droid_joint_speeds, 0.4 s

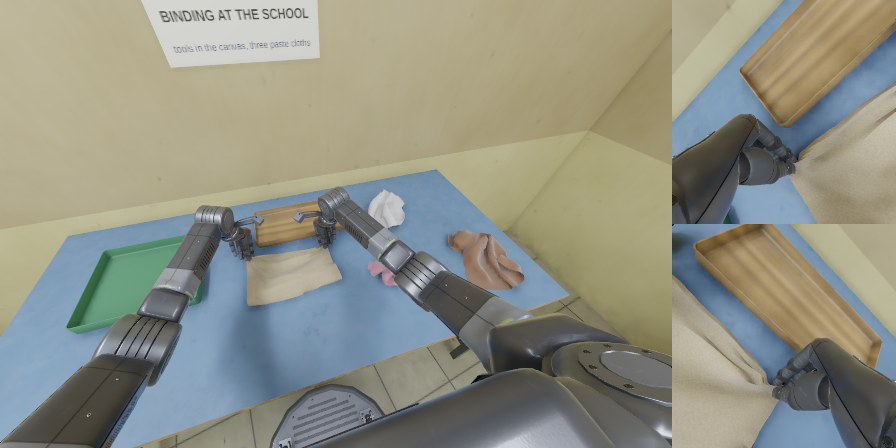R joints 46 10 -36 60 28 -76 18, 569 -120 26, -32 0 -95, 94 14 -31, 0, tips 15 40 126, 22 53 126, 4 51 126, -13 47 121, -27 48 109. L joints 48 8 -33 53 27 -74 13, 588 134 27, -32 1 -95, -94 14 31, 0, tips 15 -41 126, 23 -50 126, 3 -49 126, -13 -47 122, -28 -49 109. Torso joints 371. Base. Camera 72 -22 663, 66 -19 -73, -27 -96 0

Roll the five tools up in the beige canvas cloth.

[0.00, 0.00, -0.01, 0.00, -0.01, 0.00, 0.01, 1.00, 0.000, 0.000, 0.000, 0.000, 0.000, 0.000, 0.000, 0.000, 0.000, 0.000, 0.000, 0.000, 0.000, 0.000, 0.000, -0.01, 0.00, 0.00, 0.00, 0.00, 0.01, 0.01, 1.00, 0.000, 0.000, 0.000, 0.000, 0.000, 0.000, 0.000, 0.000, 0.000, 0.000, 0.000, 0.000, 0.000, 0.000, 0.000, 0.000, 0.000, 0.000, 0.000]
